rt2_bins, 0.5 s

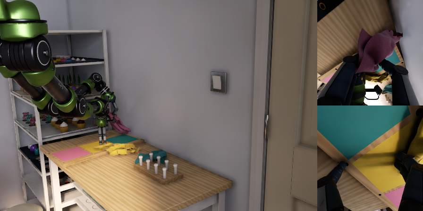R 568 273 811, 0 0 -100, -43 -90 0, 115, tips 0 -66 145, 12 67 145, -12 64 145. L 669 361 921, 0 -7 -100, 82 -56 4, 0, tips 0 13 144, 12 4 145, -12 3 145. Base. Camera -204 -1303 1383, 59 78 -21, 80 -60 -3

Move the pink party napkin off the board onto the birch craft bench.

0 128 128 128 128 128 128 54 128 128 128 128 128 128 128 128 128 119 128 124 132 128 116 255 128 128 128 128 128 128 128 128 128 128 128 128
